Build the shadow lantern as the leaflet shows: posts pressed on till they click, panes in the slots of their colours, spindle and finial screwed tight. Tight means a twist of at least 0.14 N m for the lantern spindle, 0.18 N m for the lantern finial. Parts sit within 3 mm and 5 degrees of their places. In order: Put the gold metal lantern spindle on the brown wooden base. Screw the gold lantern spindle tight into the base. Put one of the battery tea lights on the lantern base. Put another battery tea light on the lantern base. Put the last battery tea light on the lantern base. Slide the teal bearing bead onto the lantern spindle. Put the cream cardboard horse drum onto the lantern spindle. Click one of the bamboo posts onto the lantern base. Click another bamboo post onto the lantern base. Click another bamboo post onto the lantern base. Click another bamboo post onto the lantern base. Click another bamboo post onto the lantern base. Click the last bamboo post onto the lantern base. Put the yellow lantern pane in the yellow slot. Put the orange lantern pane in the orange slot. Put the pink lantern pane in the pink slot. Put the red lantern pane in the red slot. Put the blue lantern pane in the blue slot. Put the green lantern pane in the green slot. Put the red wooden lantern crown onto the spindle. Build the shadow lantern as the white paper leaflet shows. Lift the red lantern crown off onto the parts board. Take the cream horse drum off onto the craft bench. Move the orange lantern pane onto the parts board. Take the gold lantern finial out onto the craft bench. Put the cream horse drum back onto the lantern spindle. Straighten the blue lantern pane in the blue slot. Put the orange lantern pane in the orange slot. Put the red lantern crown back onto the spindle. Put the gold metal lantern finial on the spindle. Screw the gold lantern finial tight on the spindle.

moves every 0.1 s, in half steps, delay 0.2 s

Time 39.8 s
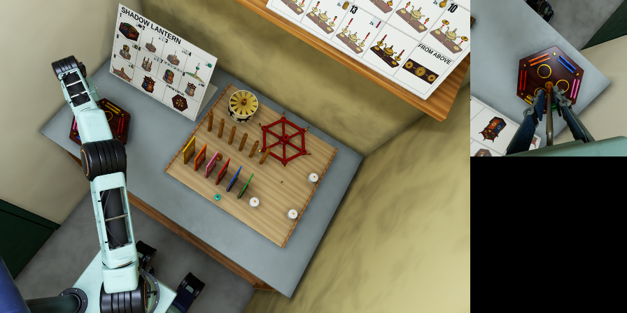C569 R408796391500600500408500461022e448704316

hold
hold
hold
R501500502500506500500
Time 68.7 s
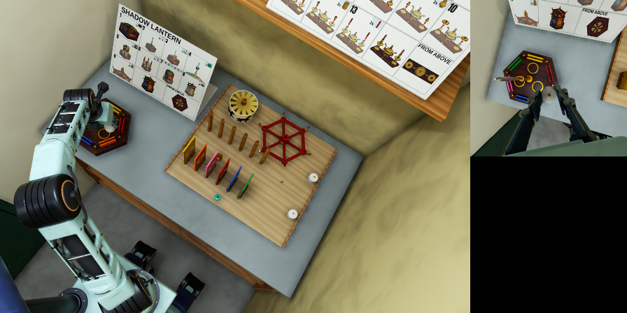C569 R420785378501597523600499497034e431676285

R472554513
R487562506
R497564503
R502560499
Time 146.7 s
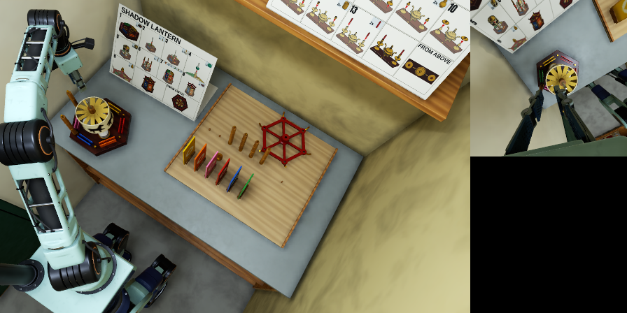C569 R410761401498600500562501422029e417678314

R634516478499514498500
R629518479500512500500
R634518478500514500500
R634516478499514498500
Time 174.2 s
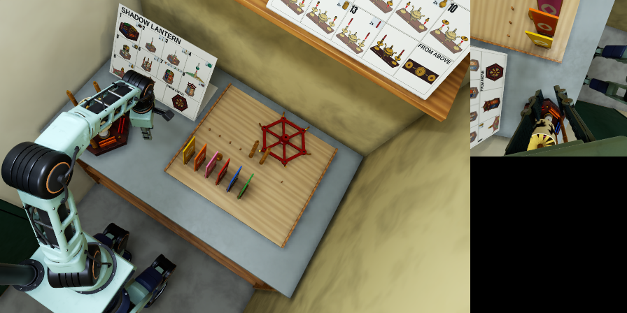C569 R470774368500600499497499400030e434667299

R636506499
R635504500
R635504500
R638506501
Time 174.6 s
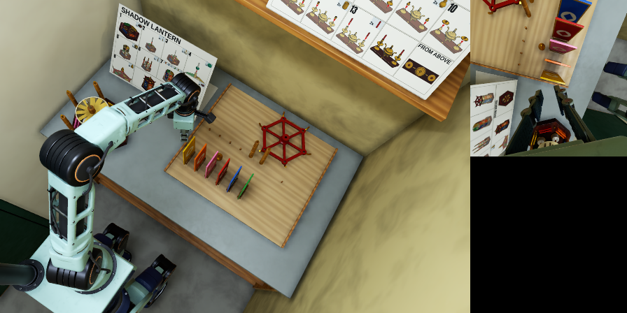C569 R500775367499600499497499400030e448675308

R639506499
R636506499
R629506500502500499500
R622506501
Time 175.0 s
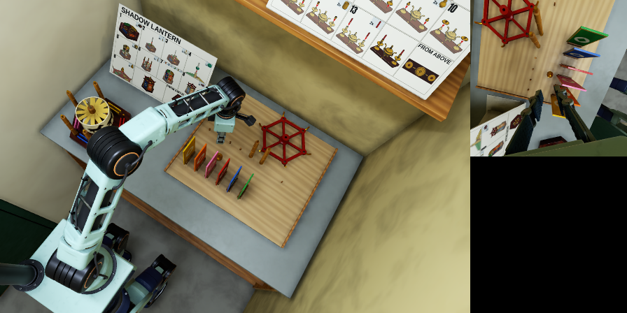C569 R531776367499600499497499400030e467689315

R599506502
R571504503
R537500503
hold
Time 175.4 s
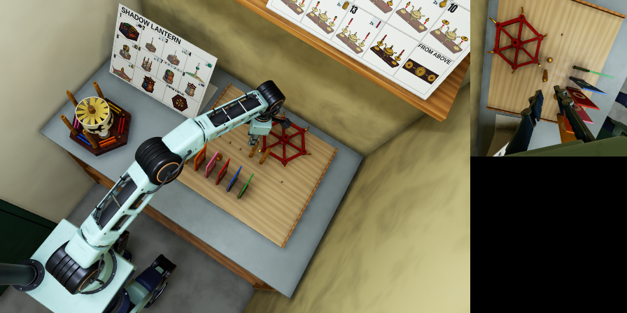C569 R555777367499600499497499400030e487710315

hold
hold
hold
hold
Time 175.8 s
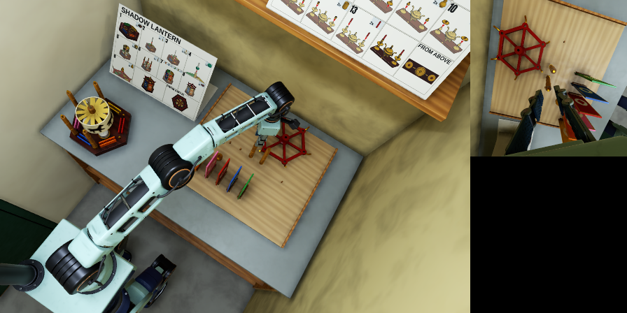C569 R558777367500600499497499400030e488711315

hold
R500518500500502500500
R502538499
R502552499
R500558500
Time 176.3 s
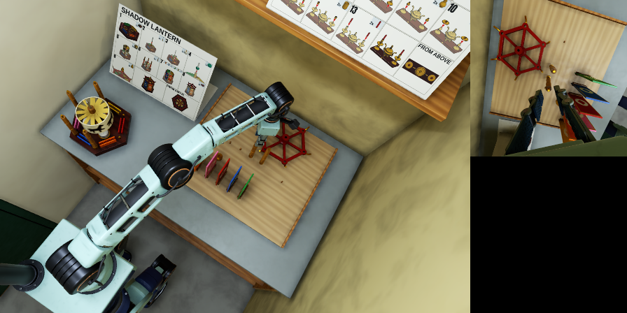C569 R558780367500600499496499400030e487711315

R500552500
R500540500
R500522500
R500506500
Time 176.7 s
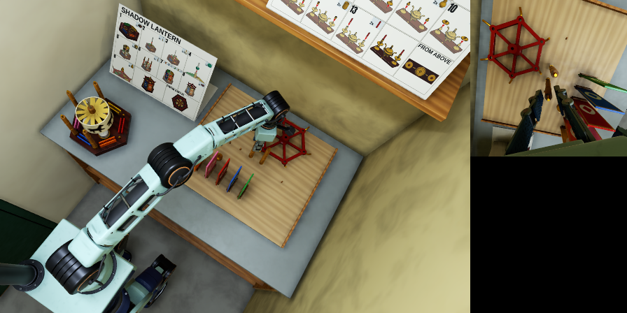C569 R558791367500600499496499400030e487713317

hold
R502500499502500499470
hold
hold
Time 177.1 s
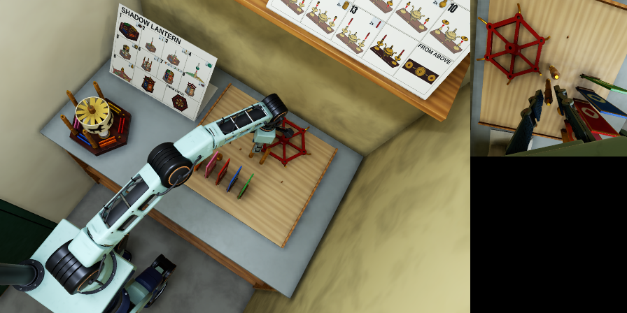C569 R558793367500600500496500400030e487713317

hold
hold
R500498500
hold
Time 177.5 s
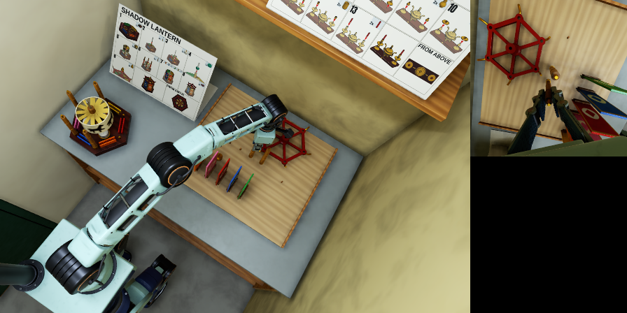C569 R558793367500600500496500400015e487712317

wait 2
R496470501
R484442506
R441448517e452444512
R397476528e418424521
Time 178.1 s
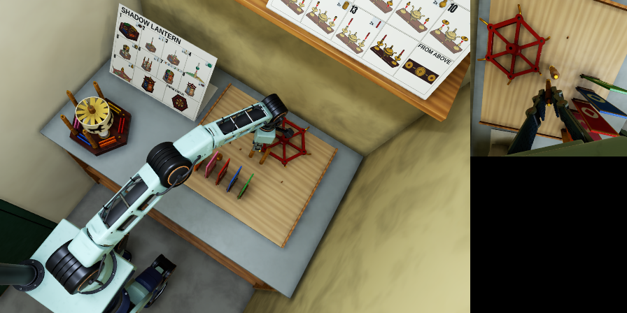C569 R557789368501600500496500400015e485709316

R377490535
R374492534498500501500
R373492533
R370492535
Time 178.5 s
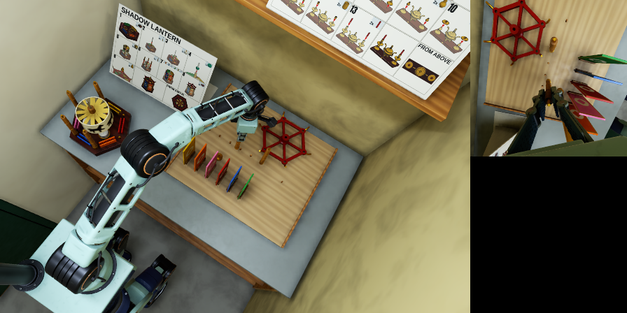C569 R535783374501600501496501400015e466693319

R370494535
R368494537
R371492537
R374492534
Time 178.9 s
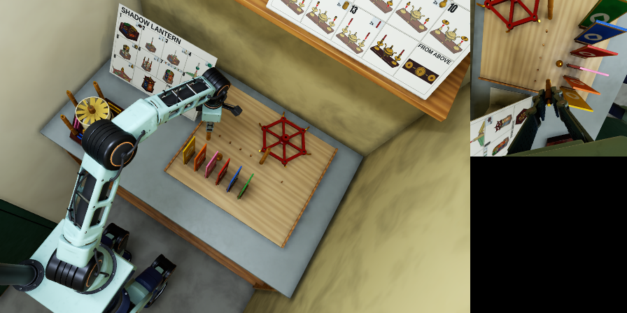C569 R507782381500600500496500400015e449684318

R374494534
R374494534
R372494536
R369494538
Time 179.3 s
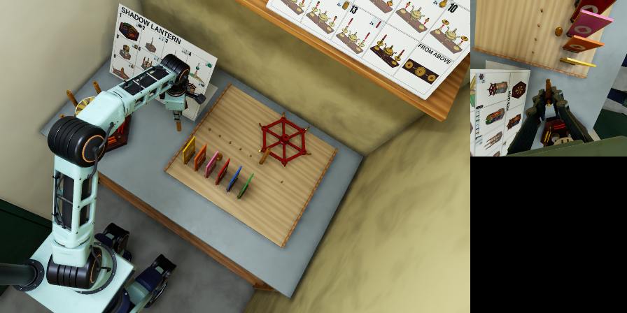C569 R478780389500600500496500400015e436680317

R374494537500500500500
R377494535e443508507
R380494532
R387498531
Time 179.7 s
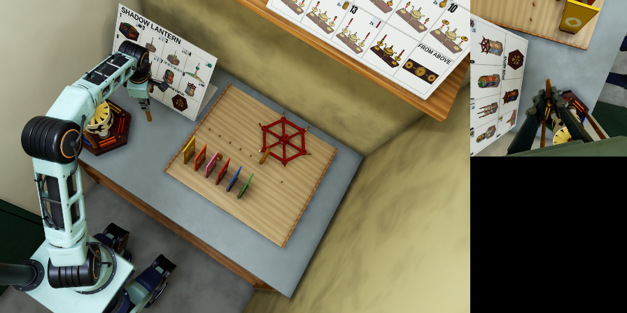C569 R449779397500600500496500400015e423680318

R426516521
R471530509
R494522502
R500508500
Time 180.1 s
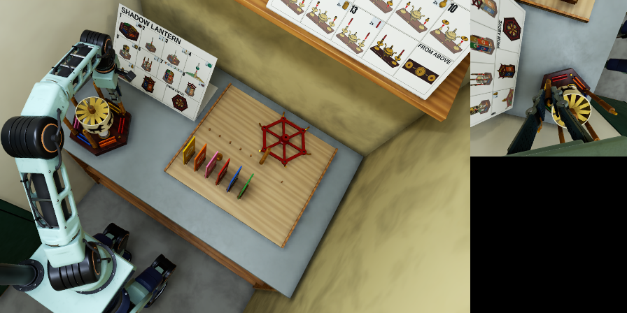C569 R429781402501600500496500400015e416683320

R500500500500500500500
hold
hold
hold
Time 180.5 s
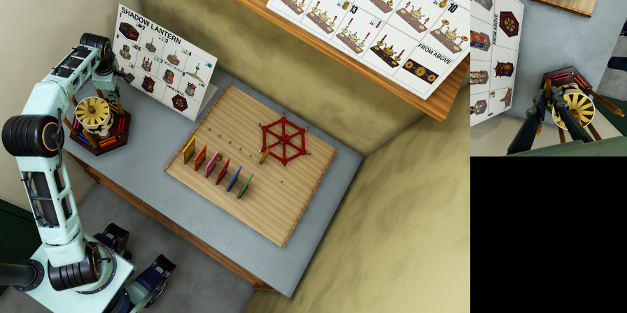C569 R429783402500600500496500400015e416684321

hold
R503502500
R504506499
R504510499
R502510499502498499500
R499512498
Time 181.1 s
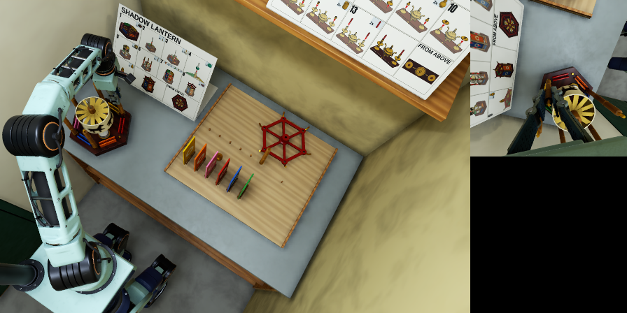C569 R430784402500600500496500400015e416684321

R499510498500500500500
R500510500
R501510502
R500512500
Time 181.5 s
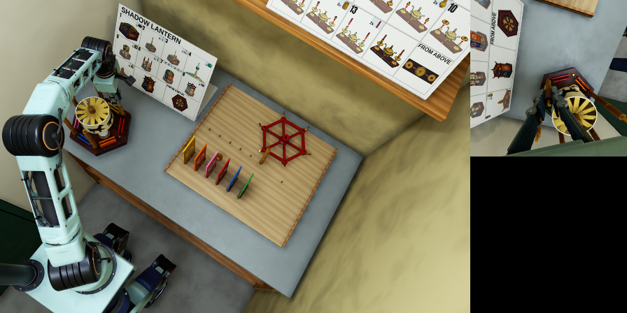C569 R430786402500600500497500400015e416684321

R500512500
R500510500
hold
hold
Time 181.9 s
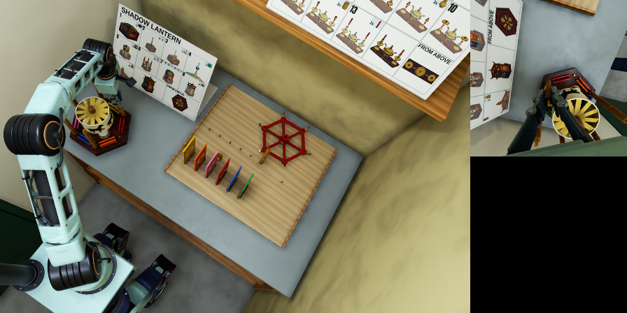C569 R430789402500600500497500400015e416685322

hold
R500502500500500500516
hold
hold
hold
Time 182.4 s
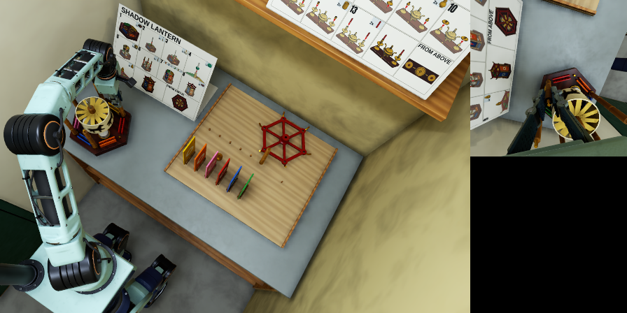C569 R430789402500600500497500400023e416685322

hold
hold
R500466500
R503430500
R515408495
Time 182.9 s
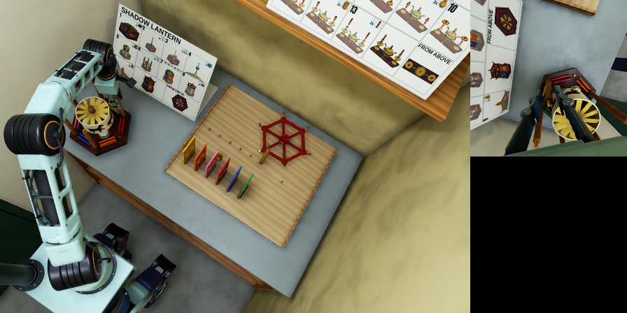C569 R430788402500600500497500400031e416684321

R535412488500500500503
R575446477500500497500
R609488467
R628506462497500497496
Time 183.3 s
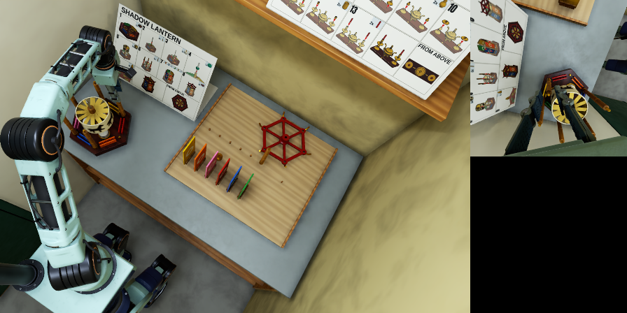C569 R435770401501600501497501400034e420678315

R629508460499500496500
R629508460
R631508459499500496500
R628508462499500496500
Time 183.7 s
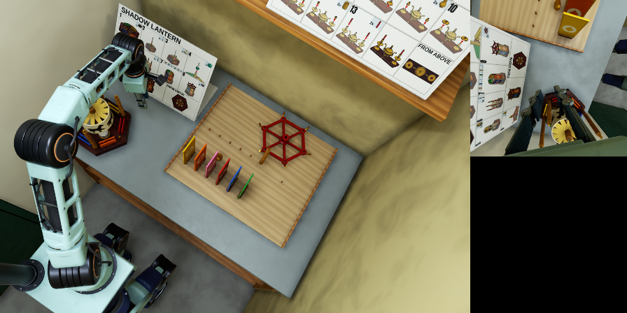C569 R463771392503600501497501400030e431676314

R629508460499500496500
R629508460499500496500
R629508460500500494500e548518509
R626508463
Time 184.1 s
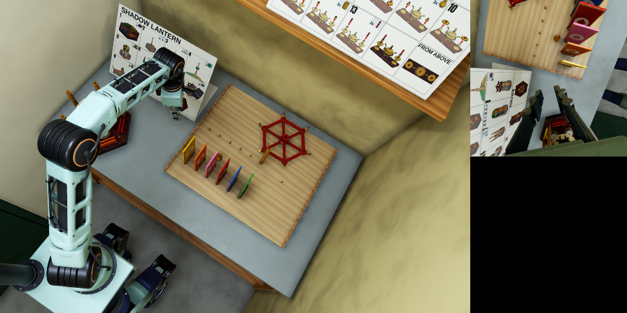C569 R492772383506600500497500400030e442678314

R628508462500500494500
R631508462
R629508460500502494500
R628508462
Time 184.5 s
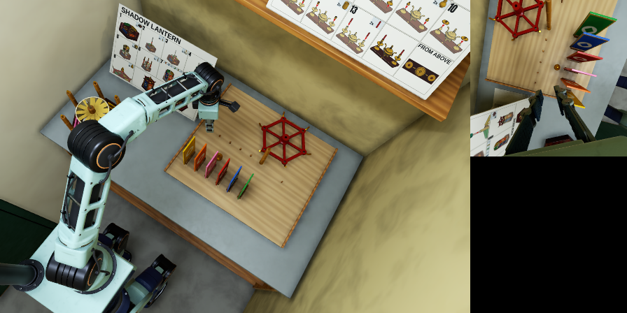C569 R521774375509600500497500400030e456684316

R626508463500500494500
R628508462
R622508464500500494500
R594506472
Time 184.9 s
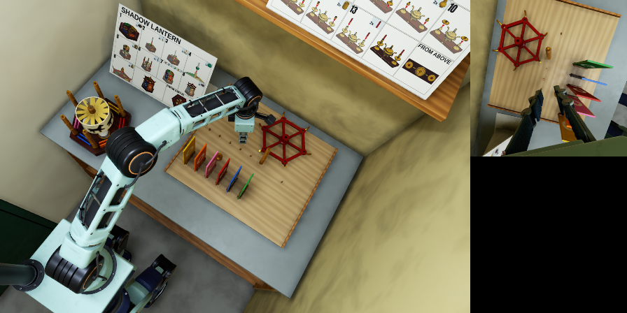C569 R550776366511599499496500400030e474695316

R559506483
R528502492
hold
hold
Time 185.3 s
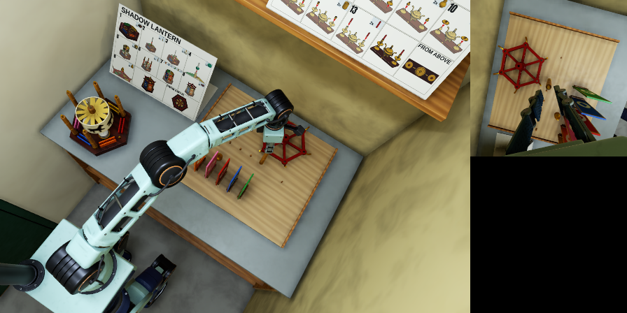C569 R568777361513599499496500400030e485705314

hold
R501500502
hold
hold
